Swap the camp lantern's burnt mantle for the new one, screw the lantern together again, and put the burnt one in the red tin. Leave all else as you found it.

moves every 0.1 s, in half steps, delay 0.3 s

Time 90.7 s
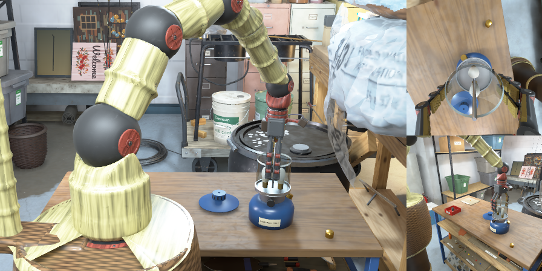C520 R561653589498600501477500403108e510518524

hold
hold
R496496496
R498486496
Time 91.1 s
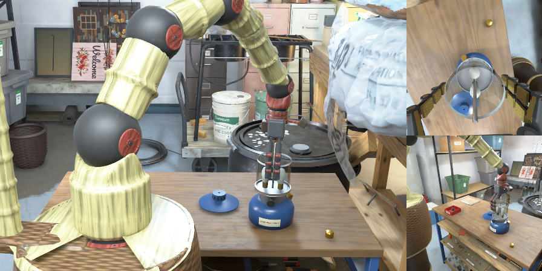C520 R562654590498600501477501403128e510518524

R498466498
R496442500
R490428501
R473430512
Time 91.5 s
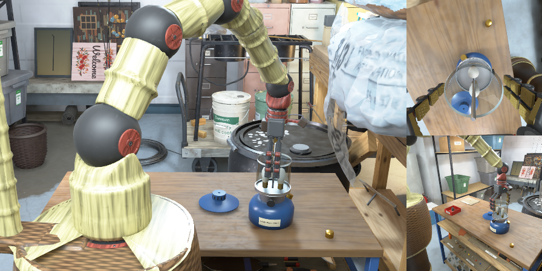C520 R561652589498600501477501403132e509517523

R446450528
R423478544498498500500
R412506553
R412528553500500500460
